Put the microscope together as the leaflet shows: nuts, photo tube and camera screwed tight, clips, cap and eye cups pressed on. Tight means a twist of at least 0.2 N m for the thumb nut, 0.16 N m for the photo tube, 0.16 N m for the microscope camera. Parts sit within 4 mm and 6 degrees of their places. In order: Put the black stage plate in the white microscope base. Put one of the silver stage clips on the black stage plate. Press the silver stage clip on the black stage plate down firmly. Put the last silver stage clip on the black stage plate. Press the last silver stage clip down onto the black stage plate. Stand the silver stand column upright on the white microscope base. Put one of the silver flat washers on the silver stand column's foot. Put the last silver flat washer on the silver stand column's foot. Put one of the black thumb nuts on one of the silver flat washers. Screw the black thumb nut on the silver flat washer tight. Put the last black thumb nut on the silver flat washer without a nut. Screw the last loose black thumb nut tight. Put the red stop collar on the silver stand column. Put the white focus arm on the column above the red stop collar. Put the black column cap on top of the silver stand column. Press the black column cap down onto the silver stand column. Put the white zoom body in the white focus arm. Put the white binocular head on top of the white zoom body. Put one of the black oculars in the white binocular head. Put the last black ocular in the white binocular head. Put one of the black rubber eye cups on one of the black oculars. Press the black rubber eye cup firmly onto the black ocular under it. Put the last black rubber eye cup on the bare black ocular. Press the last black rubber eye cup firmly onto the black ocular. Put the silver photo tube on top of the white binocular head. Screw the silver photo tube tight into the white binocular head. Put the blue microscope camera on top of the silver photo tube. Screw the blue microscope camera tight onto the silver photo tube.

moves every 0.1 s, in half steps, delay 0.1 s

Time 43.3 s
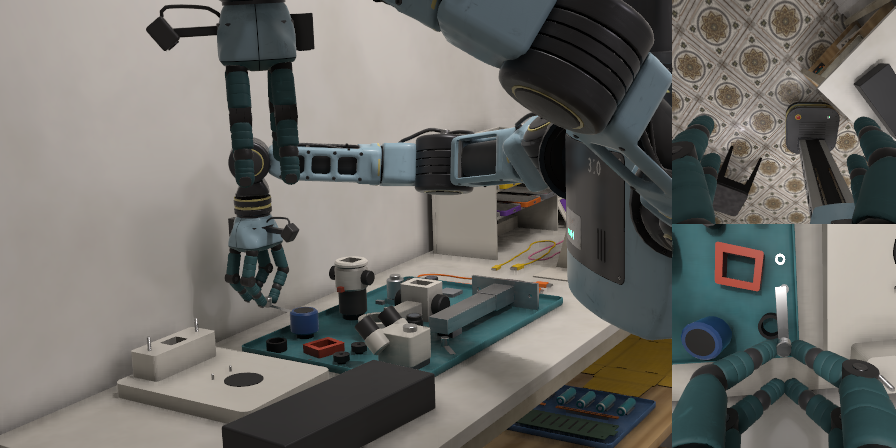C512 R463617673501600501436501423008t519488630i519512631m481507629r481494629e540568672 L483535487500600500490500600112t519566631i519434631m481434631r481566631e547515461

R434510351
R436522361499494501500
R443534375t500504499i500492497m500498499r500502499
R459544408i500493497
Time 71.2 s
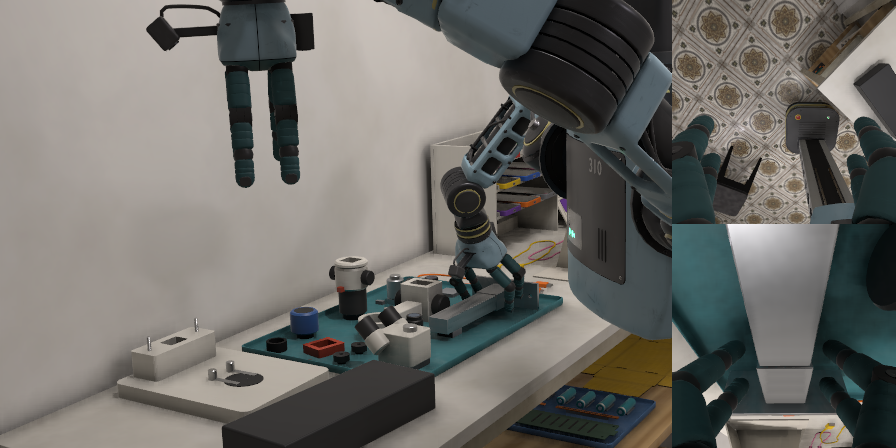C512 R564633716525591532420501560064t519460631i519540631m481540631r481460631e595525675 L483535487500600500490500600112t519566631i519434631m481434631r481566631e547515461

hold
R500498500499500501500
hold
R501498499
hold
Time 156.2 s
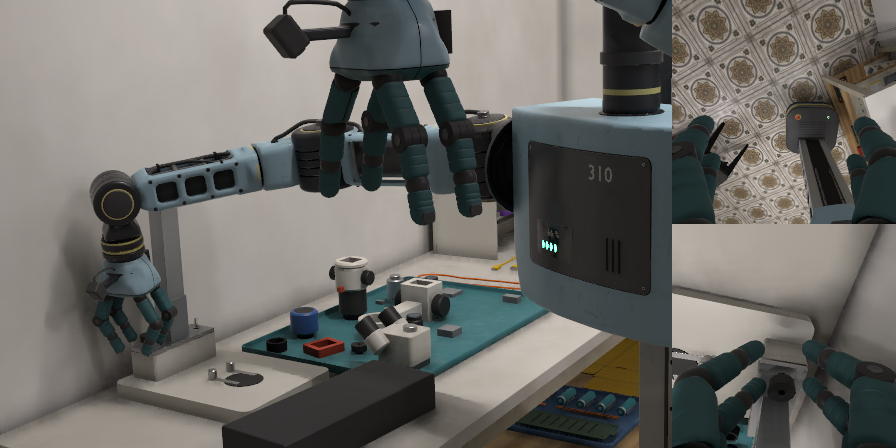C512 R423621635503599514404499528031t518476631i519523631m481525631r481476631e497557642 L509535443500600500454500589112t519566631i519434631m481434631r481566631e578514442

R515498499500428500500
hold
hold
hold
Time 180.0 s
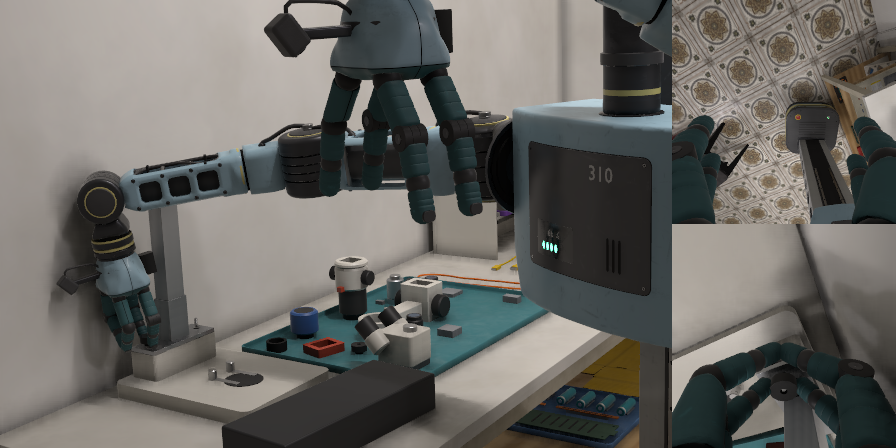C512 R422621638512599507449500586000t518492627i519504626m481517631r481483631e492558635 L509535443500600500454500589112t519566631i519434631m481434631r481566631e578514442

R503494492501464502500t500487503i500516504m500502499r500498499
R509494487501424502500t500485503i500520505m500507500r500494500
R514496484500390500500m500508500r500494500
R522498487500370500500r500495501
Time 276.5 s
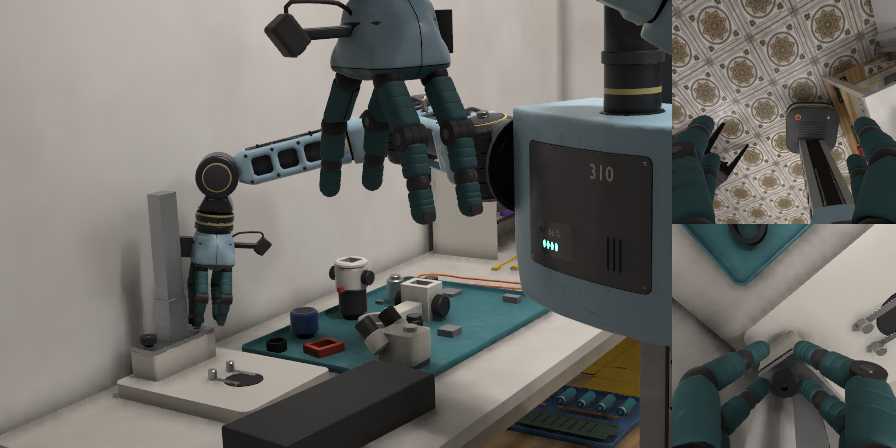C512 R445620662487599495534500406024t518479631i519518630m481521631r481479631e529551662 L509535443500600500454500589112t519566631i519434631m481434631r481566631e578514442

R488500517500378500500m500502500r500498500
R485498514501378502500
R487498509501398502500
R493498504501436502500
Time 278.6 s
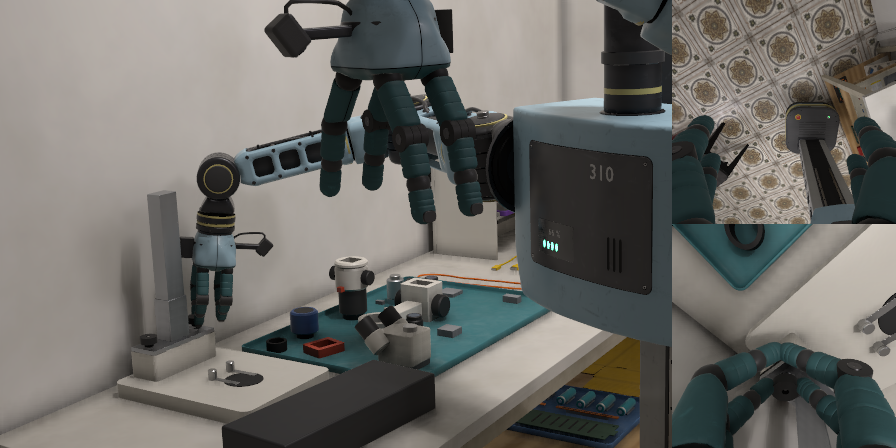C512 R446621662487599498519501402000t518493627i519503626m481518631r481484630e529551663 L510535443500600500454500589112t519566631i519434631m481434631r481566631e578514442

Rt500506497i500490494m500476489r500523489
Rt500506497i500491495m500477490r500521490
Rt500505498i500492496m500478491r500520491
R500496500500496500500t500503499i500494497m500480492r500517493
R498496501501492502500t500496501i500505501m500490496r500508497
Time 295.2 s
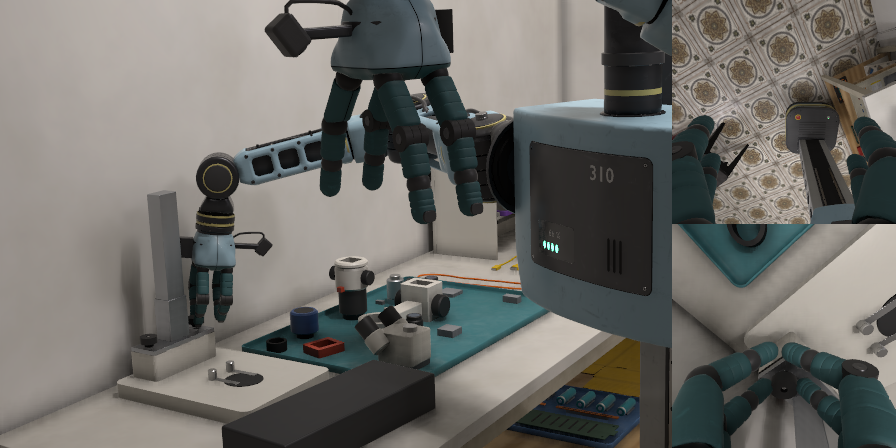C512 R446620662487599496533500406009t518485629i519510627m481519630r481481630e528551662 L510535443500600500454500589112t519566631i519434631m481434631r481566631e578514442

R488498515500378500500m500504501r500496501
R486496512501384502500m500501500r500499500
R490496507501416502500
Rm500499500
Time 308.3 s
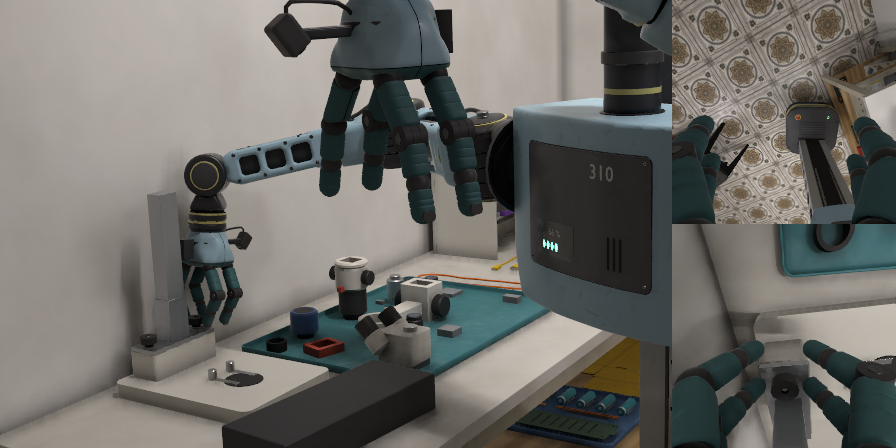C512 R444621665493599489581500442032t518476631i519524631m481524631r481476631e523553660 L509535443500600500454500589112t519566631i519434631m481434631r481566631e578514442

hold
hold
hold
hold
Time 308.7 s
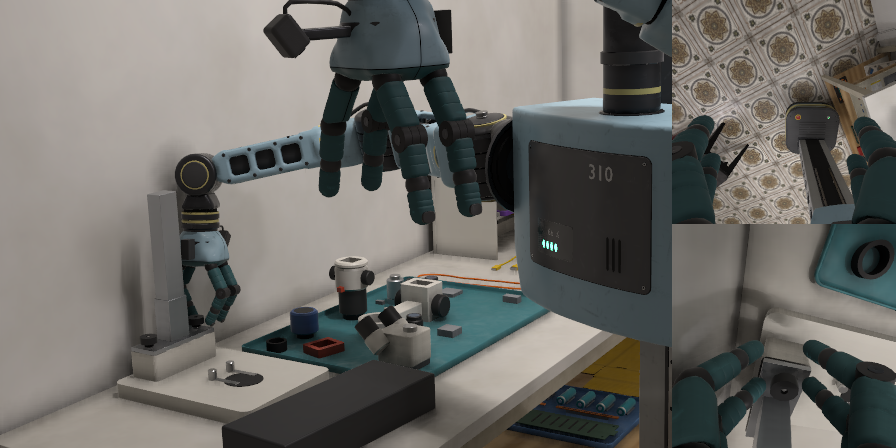C512 R443621666495599488594500466032t518476631i519524631m481524631r481476631e520553659 L509535443500600500454500589112t519566631i519434631m481434631r481566631e578514442

R503496501500502500500t500505500i500495500m500495500r500506500
R503496501498504501500r500510500
R504494500498510501500t500505500i500495500m500495500r500505500
R505494497499522503500t500505500i500495500m500495500r500506500
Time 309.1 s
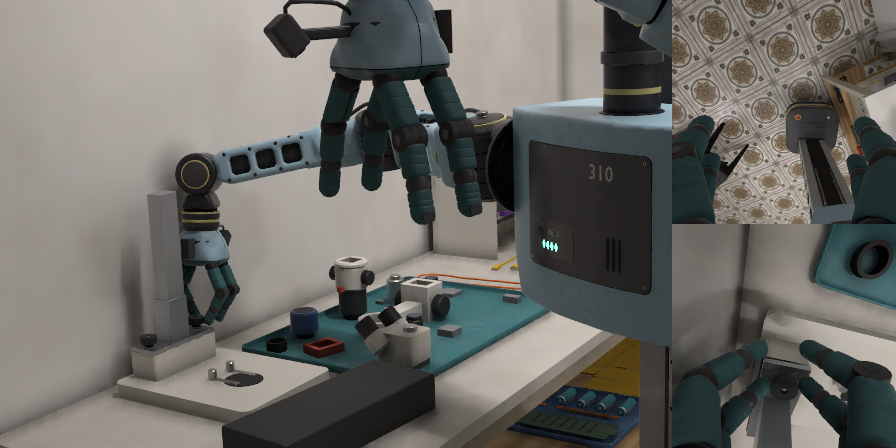C512 R443621666495599488594500465024t518480631i519520631m481521631r481481631e520553659 L509535443500600500454500589112t519566631i519434631m481434631r481566631e578514442

R511496495500552500500t500505500i500495500m500499500r500500499
R515496490500584500500t500503499i500496499m500495498r500506498e535498516
R518496487500606500500t500508496i500487494m500484494r500516493
R516498483500616500500t500513493i500479489m500475488r500526488
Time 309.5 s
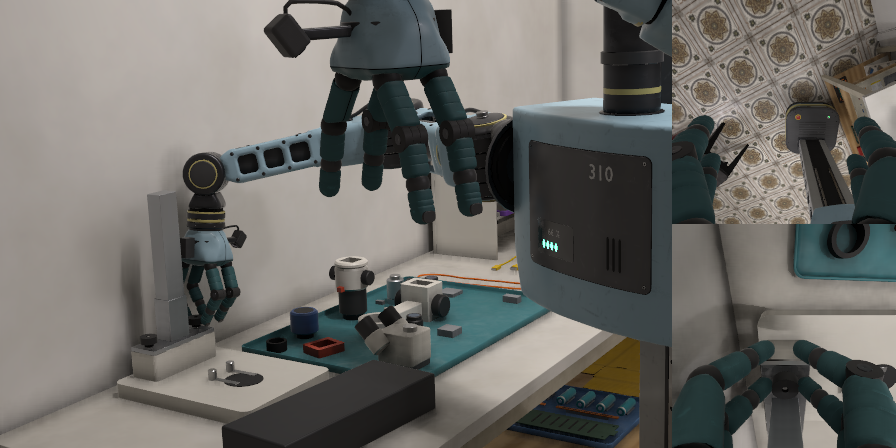C512 R444620665491599490578501437014t518485631i519515631m481519631r481482631e523552661 L509535443500600500454500589112t519566631i519434631m481434631r481566631e578514442

R513498482498618501500t500513494i500479489m500473488r500527487
R511496481498612501500i500487493m500473487
R506496486498580501500t500506497i500490495m500474488
R504496491498544501500i500491495m500475488r500525488
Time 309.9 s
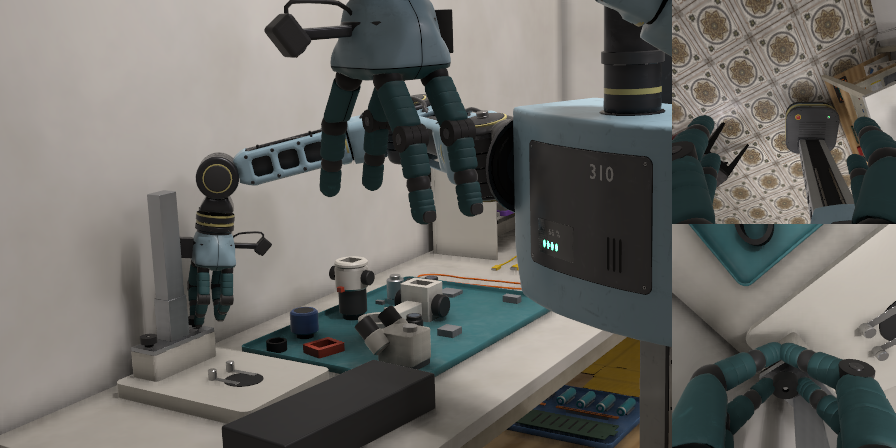C512 R446621662487599498523501403000t518492627i519504625m481518631r481484631e529551662 L510535443500600500454500589112t519566631i519434631m481434631r481566631e578514442

Rt500505498i500491496m500475489
Ri500492496r500524489
Rm500476489
Rr500523489
R502498499500498500500t500503499i500495497m500479491r500521491
R502502499500492500500t500496502i500504502m500489496r500510496
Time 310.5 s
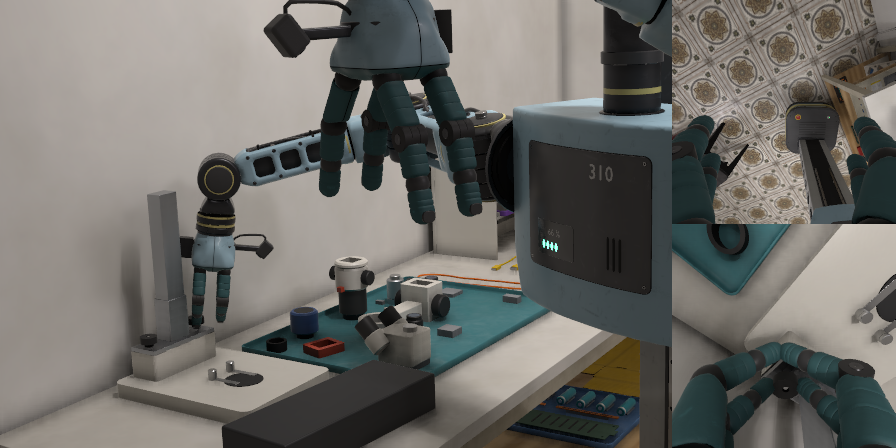C512 R446621661486599499511500401000t518492627i519504626m481518631r481484631e529551663 L509535443500600500454500589112t519566631i519434631m481434631r481566631e578514442

R501502502500468500500t500487503i500516504m500501499r500497499
R497502508500432500500t500485503i500520505m500506500r500492500
R494500514500402500500r500492501
R490498516500386500500i500509502m500505501r500493501
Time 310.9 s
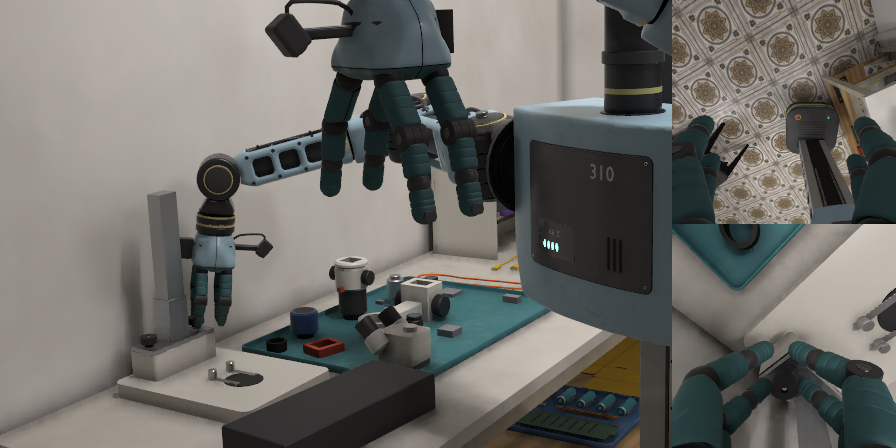C512 R446621662487599497527500404018t518481630i519515629m481520630r481480630e528551662 L510535443500600500454500589112t519566631i519434631m481434631r481566631e578514442

R489498514501380502500r500497501
R487496513501378502500m500501500r500500499
R489496510501398502500r500501500
R493498504501436502500
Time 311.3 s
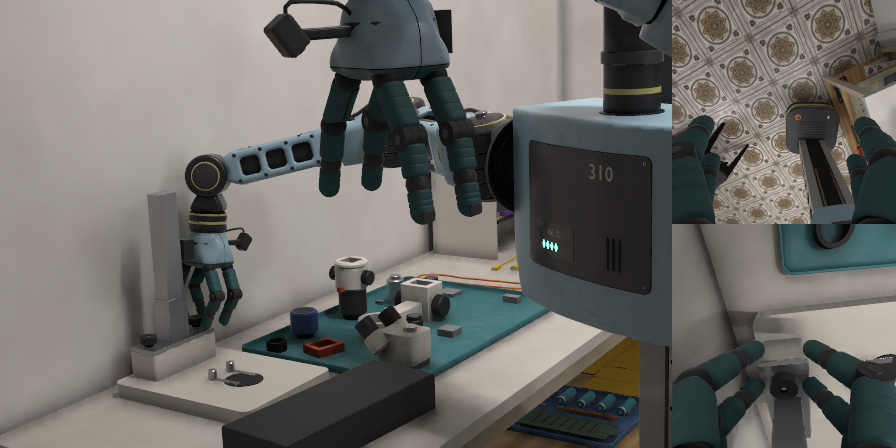C512 R444621665492599489581500441031t518476631i519524631m481524631r481475631e523552660 L509535443500600500454500589112t519566631i519434631m481434631r481566631e578514442

R498498501
hold
R502498499500498500500
R502498499
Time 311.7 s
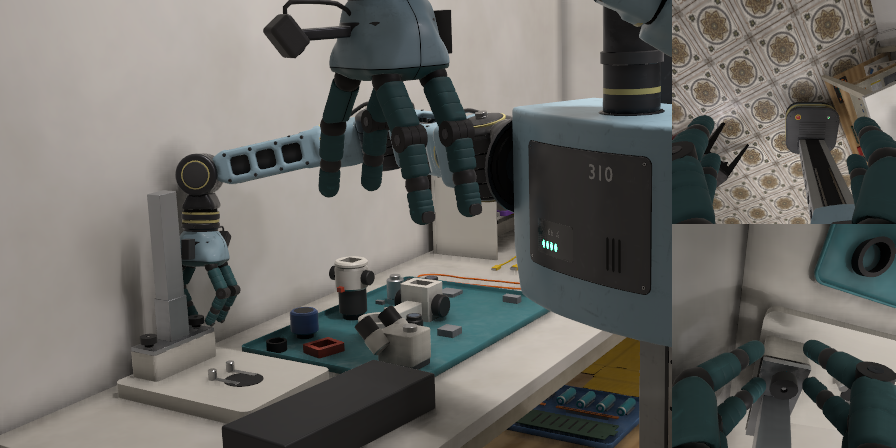C512 R443621665495599487594501466031t518476631i519524631m481524631r481476631e520553659 L509535443500600500454500589112t519566631i519434631m481434631r481566631e578514442

hold
hold
R503498501503502501500t500505500i500495500m500495500r500506500
R504498500503504501500t500510500m500490500
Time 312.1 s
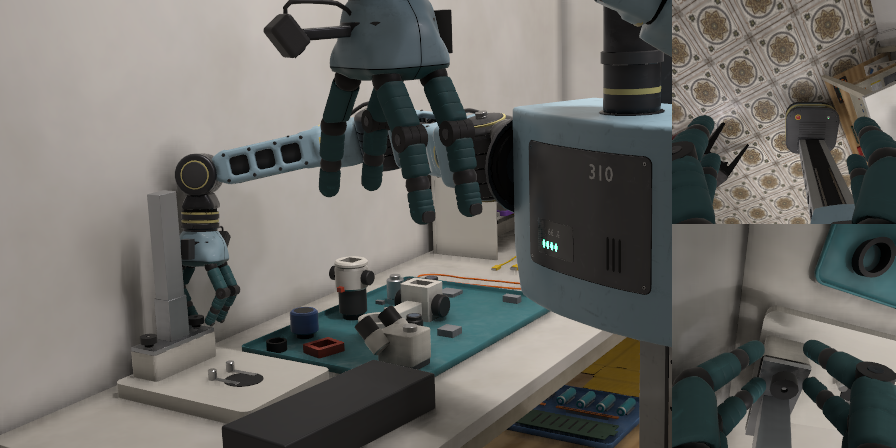C512 R443621665495599487594500466031t518476631i519524631m481524631r481476631e520553659 L509535443500600500454500589112t519566631i519434631m481434631r481566631e578514442

R504498498503510501500t500504500i500495500r500506500
R505498497500522500500t500504500i500495500m500496500r500506500
R509498496500552500500t500503500i500495500m500502500r500501500e519502511
R513498491500584500500t500502499i500496499m500494498r500505498e531500513
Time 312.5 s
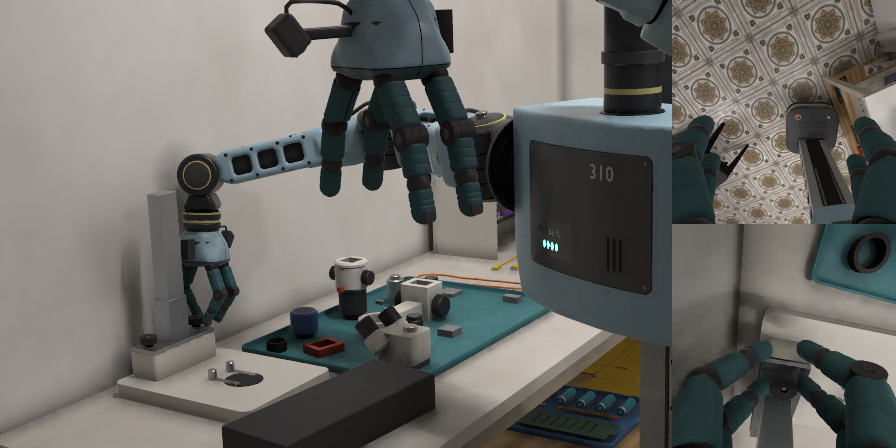C512 R443621665494599489591501459018t518484631i519518631m481519632r481481632e521553659 L510535443500600500454500589112t519566631i519434631m481434631r481566631e578514442

R516498487500606500500t500508497i500488495m500484494r500515494e534498514
R516498483500614500500t500513494i500479490m500474489r500524489e535494512
R514496479498618501500t500514494i500479489m500472487r500526487e527494509
R512496479498612501500t500508496i500487493m500473487r500525488
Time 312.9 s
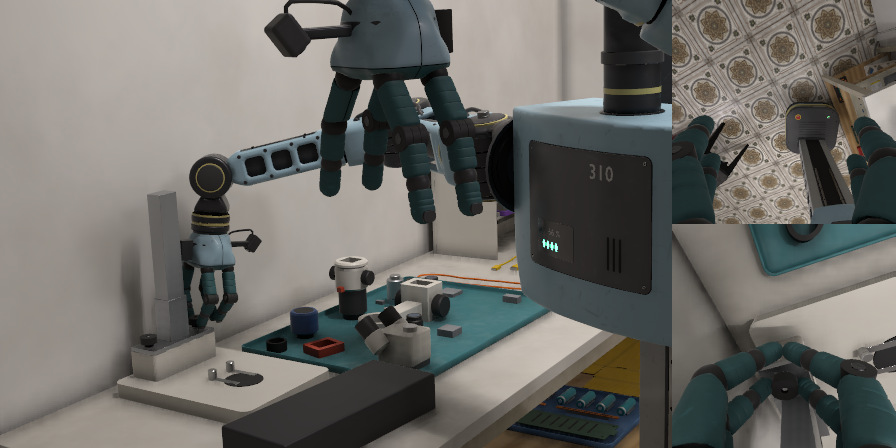C512 R445621663489599494553501415000t518493627i519505626m481517631r481483631e526552662 L510535443500600500454500589112t519566631i519434631m481434631r481566631e578514442

R508496485498582501500t500504498i500492496m500477490r500523490
Rt500503499i500495497m500479491r500520491
Rt500502499i500496498m500480492r500519492
Rt500502499i500497498m500481492r500518492
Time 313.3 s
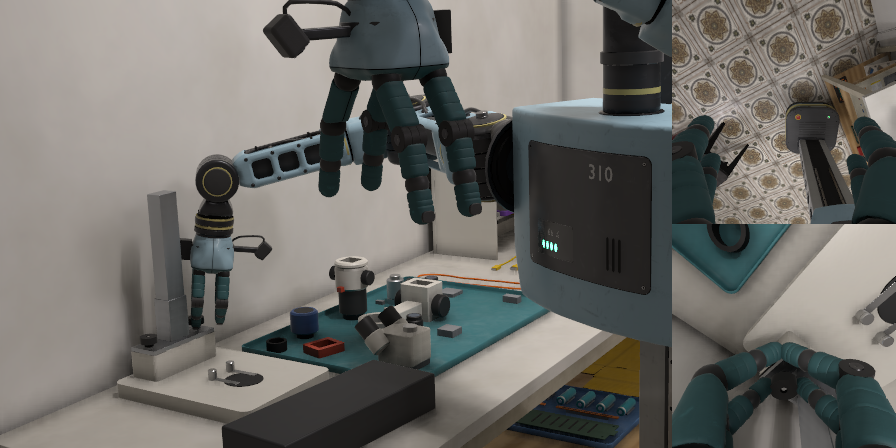C512 R446621661487599499512501401000t518493628i519505626m481517631r481483631e529551662 L509535443500600500454500589112t519566631i519434631m481434631r481566631e578514442

Ri500497499m500482493r500518493
Rt500502499r500517493
R504496500500498500500t500499500i500499500m500484494r500515494
R507496501498492501500t500493502i500507502m500493497r500507497
R507496505498470501500t500487503i500515504m500503499r500497499
R504496512498434501500t500486503i500518504m500507500r500494500
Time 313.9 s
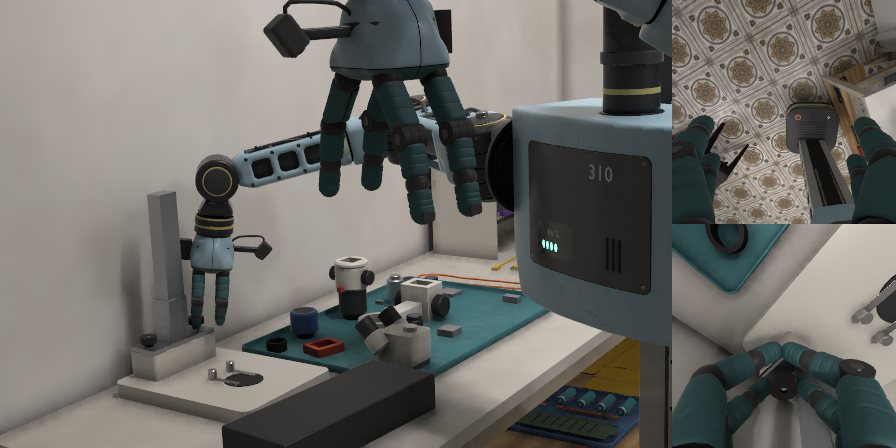C512 R446621661487599499513501401000t518490628i519506627m481517631r481482631e529551662 L509535443500600500454500589112t519566631i519434631m481434631r481566631e578514442

R499498516500402500500m500507500r500494500
R490498516501384502500
R488500515501380502500m500502500r500498500
R484498513501378502500
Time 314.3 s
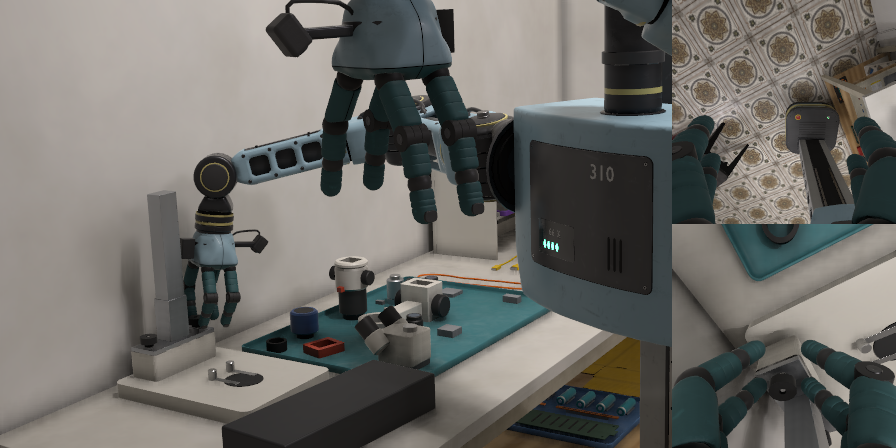C512 R446621663489599492556500417030t518477631i519523631m481524631r481476631e527552662 L510535443500600500454500589112t519566631i519434631m481434631r481566631e578514442

R487498509500398500500
R493498504500436500500
hold
R503498501
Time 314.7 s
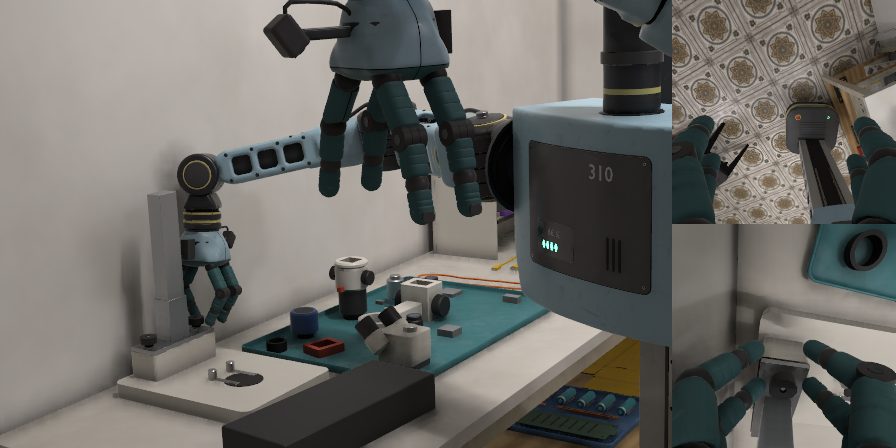C512 R443621665495599487593499463031t518476631i519524631m481524631r481476631e520553659 L509535443500600500454500589112t519566631i519434631m481434631r481566631e578514442

R503496501501498502500
hold
R502498499
Rt500505500i500494500m500495500r500505500
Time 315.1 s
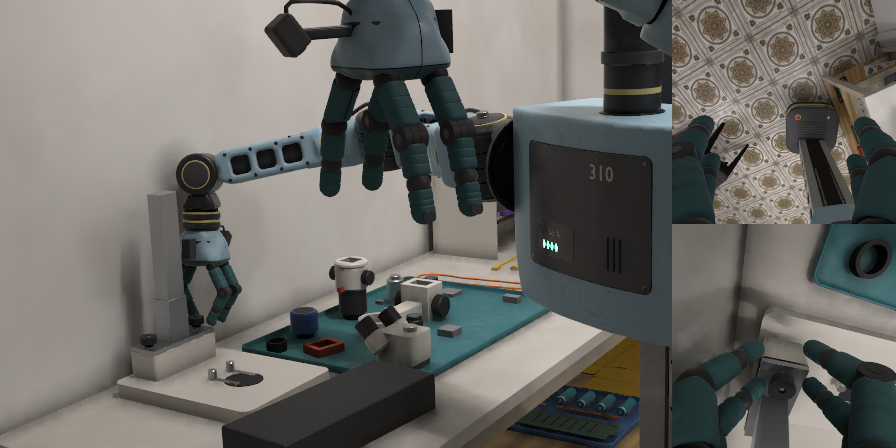C512 R443621665495599487594500466031t518476631i519524631m481524631r481476631e520553659 L509535443500600500454500589112t519566631i519434631m481434631r481566631e578514442

R501500497501502502500i500490500m500490500r500510500
R501500497501504502500t500505500i500495500r500510500
R504500498501510502500t500505500i500495500m500496500r500499500
R507498496500522500500t500505500i500497500m500501500r500498500
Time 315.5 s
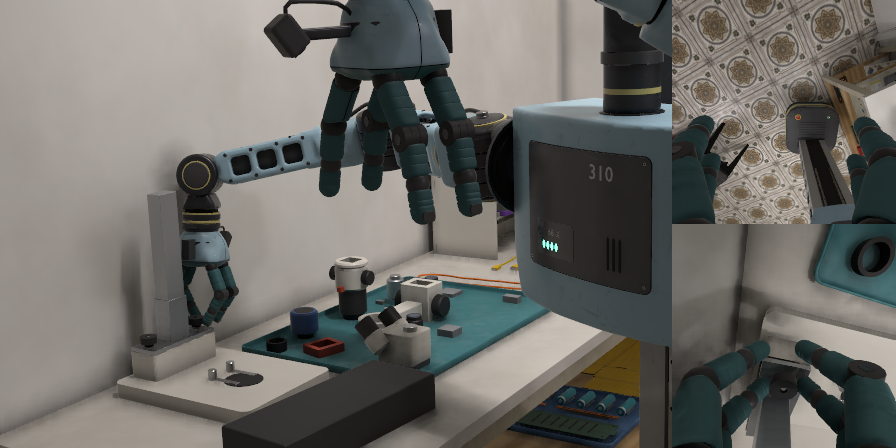C512 R443621665494599488594501465019t518482631i519517631m481519631r481481632e520553659 L509535443500600500454500589112t519566631i519434631m481434631r481566631e578514442

R511498495500552500500t500505498i500491497m500490496r500511496
R514498493500584500500t500511495i500480491m500478491r500524491e532498515
R517498489500606500500t500515492i500474486m500470485r500532485e536498513
R517496485500614500500t500511494i500481489m500472486r500529486e533498512
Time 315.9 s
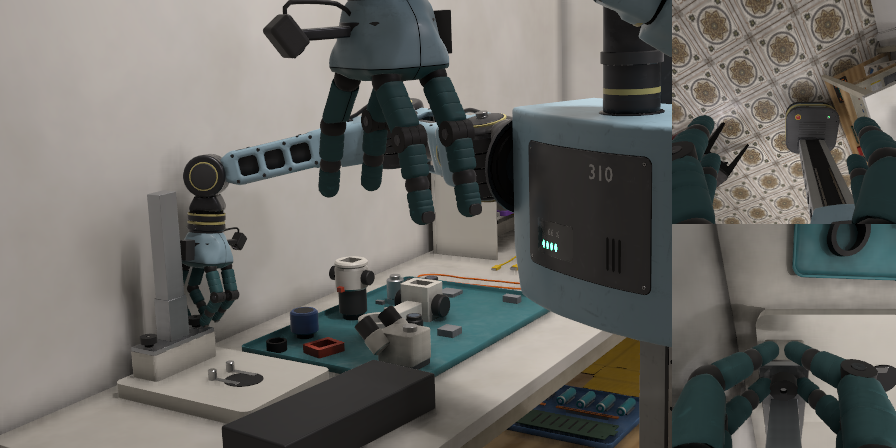C512 R444621664491599490578501437000t518491628i519504627m481517631r481482631e523552661 L509535443500600500454500589112t519566631i519434631m481434631r481566631e578514442

R515496481498618501500t500507497i500489494m500474488r500526488
R512496480498612501500t500505498i500491495m500476489r500525489
R508496485498582501500i500492496m500477489r500524489
Rt500505498i500493496m500478490r500523490
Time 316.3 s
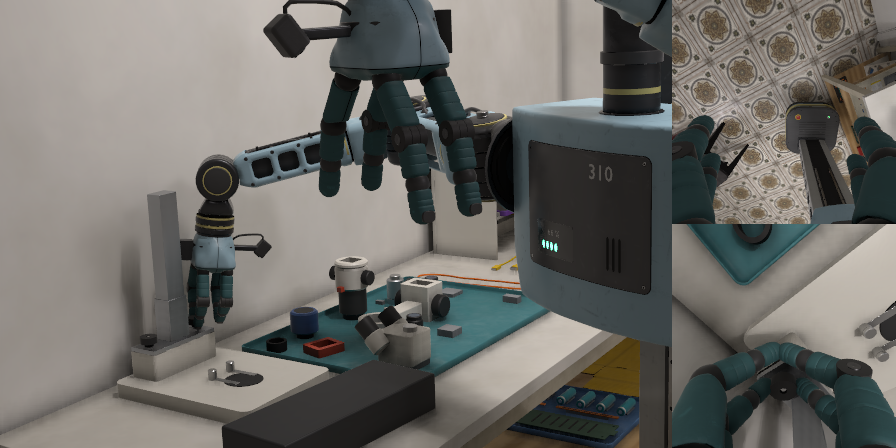C512 R446621662486599498523501403000t518491628i519503626m481517631r481482631e529552662 L509535443500600500454500589112t519566631i519434631m481434631r481566631e578514442

Rt500504498
Ri500494496m500479490r500522490
Ri500494497m500479491r500522491
hold
R504496500500496500500t500502499i500496498m500482492r500519492
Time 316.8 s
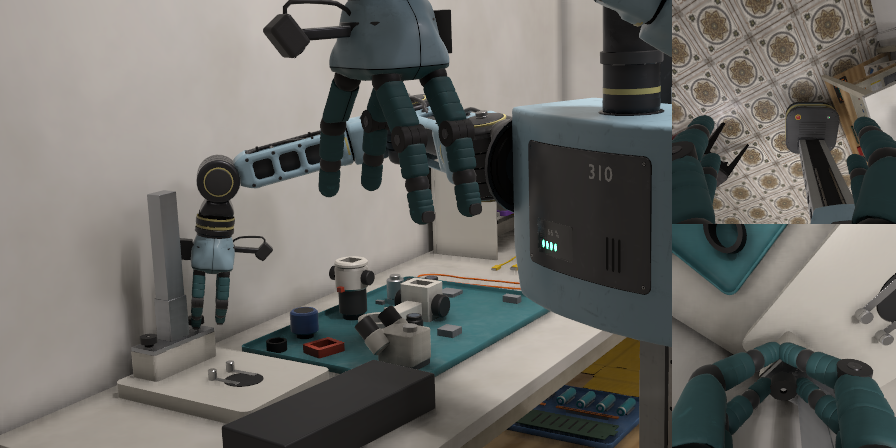C512 R446621661486599499511501401000t518491627i519503626m481517631r481482631e529551662 L509535443500600500454500589112t519566631i519434631m481434631r481566631e578514442

R505494502500492500500t500495501i500506501m500491496r500509496
R505494506500468500500t500488503i500517504m500503499r500498499
R503494510500434500500t500486503i500520505m500507500r500494500
R498496514500402500500m500507500r500494500
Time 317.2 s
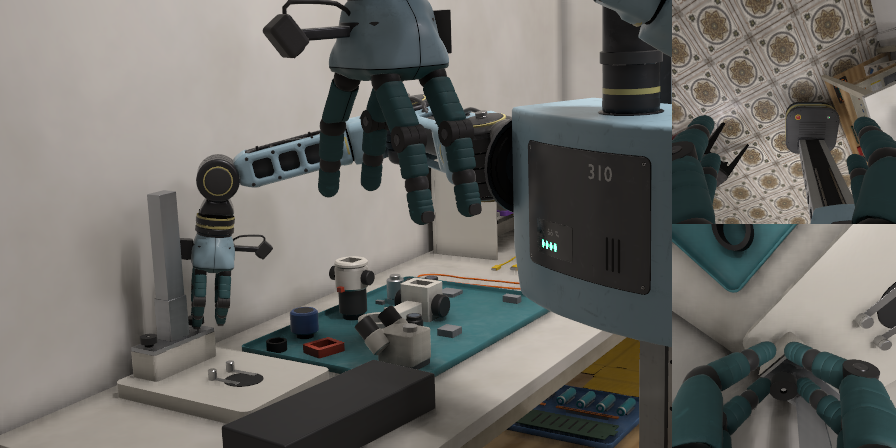C512 R446621662487599498521501402012t518483629i519512628m481519630r481480631e529551662 L509535443500600500454500589112t519566631i519434631m481434631r481566631e578514442

R492496515500384500500t500495501m500506501
R488498515500378500500m500502501
R483500515500378500500
R487498511500398500500m500499500r500501500
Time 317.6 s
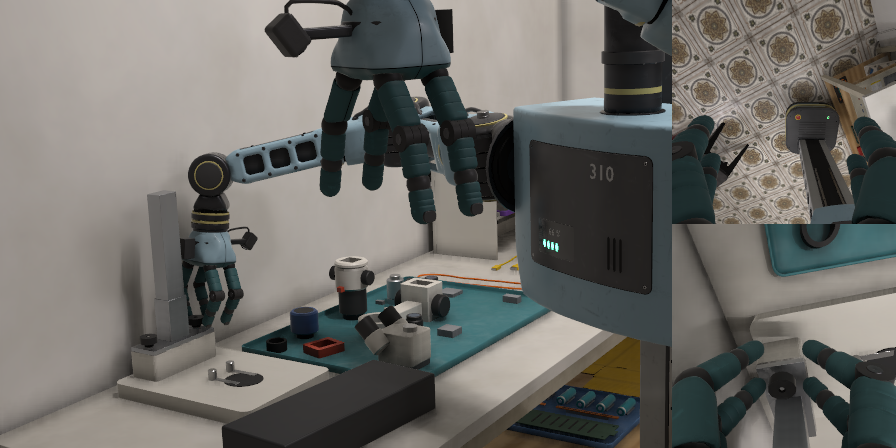C512 R445621664492599490576500435031t518476631i519523631m481525631r481476631e525552661 L509535443500600500454500589112t519566631i519434631m481434631r481566631e578514442

R494498505501436502500r500501500
hold
R502498499501492502500
R502498499
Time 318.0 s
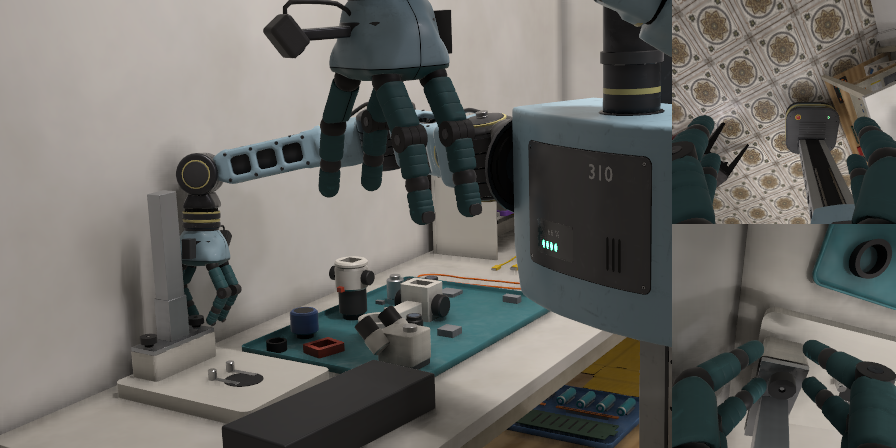C512 R443621665495599488594500467032t518476631i519523631m481524631r481476631e520553659 L509535443500600500454500589112t519566631i519434631m481434631r481566631e578514442

hold
Rt500506500i500495500m500495500r500505500
R500500500500502500500t500510500r500510500
R500500500500506500500t500505500i500495500m500495500r500504500
R502500499500512500500t500505500i500495500m500495500r500499500
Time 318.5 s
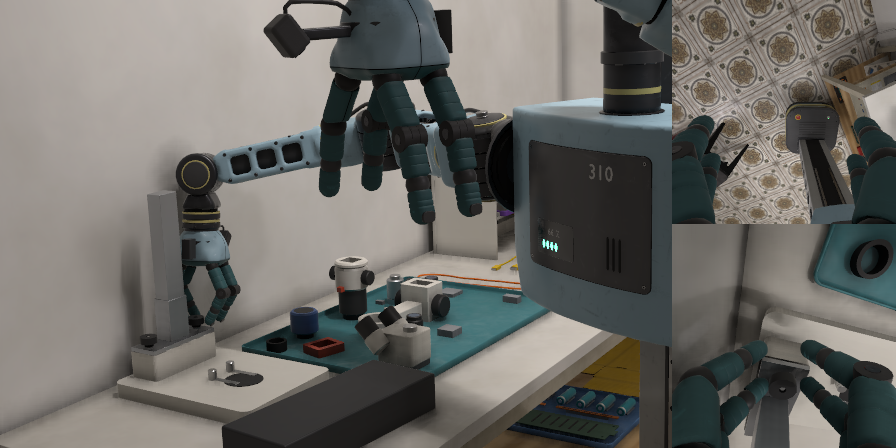C512 R443621665495599488594500467024t518481631i519520631m481521631r481479631e520553659 L509535443500600500454500589112t519566631i519434631m481434631r481566631e578514442

R507500496500522500500i500495500m500499500
R511500495500552500500t500503499i500496498m500494498r500507498
R516500492500582500500t500509496i500487494m500484494r500518494e535498516
R516498487500606500500t500514493i500479489m500475489r500527489e538498514
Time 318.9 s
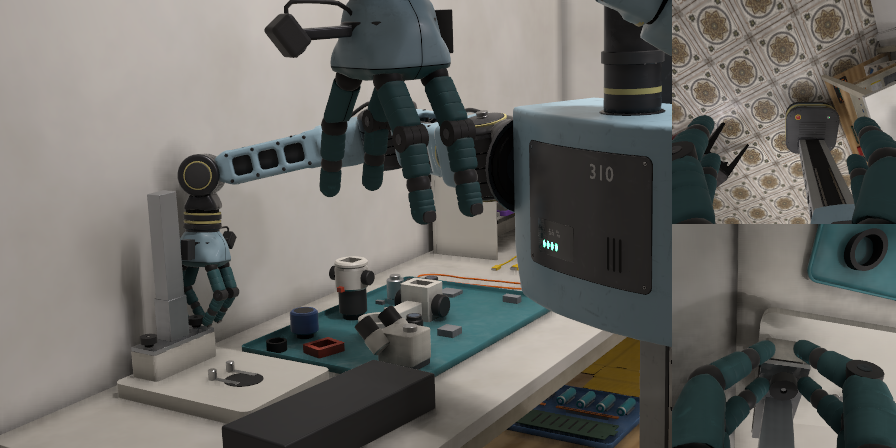C512 R444621665494599488589500455014t518486631i519515631m481519631r481480631e521553660 L509535443500600500454500589112t519566631i519434631m481434631r481566631e578514442

R517498485500614500500t500513494i500480490m500474488r500527488e536498513
R513498482498618501500t500507496i500488494m500475488r500525488
R510498479498612501500t500505498i500491496m500477490r500523490
R506498486498582501500t500504498i500493497m500478491r500521491
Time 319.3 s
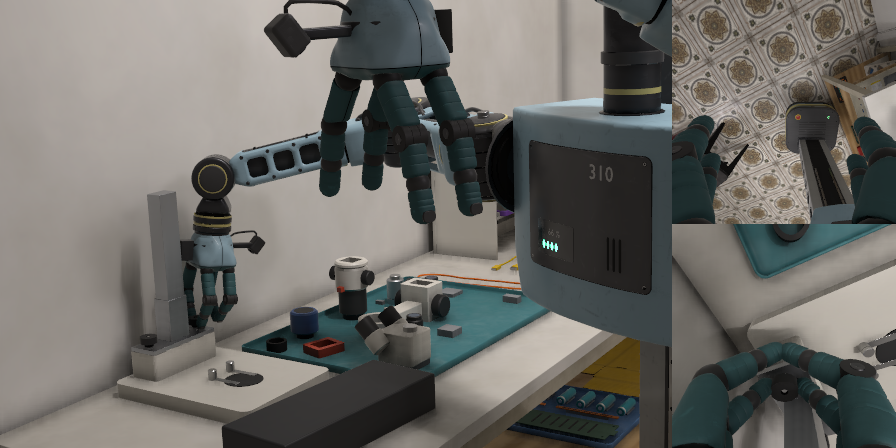C512 R445621663488599495546501411000t518493627i519505626m481518631r481483630e528552662 L509535443500600500454500589112t519566631i519434631m481434631r481566631e578514442

Ri500494497m500479491r500520491
Rt500503498i500494497m500480491
R502498499500504500500t500503499i500495498m500481492r500519492
hold
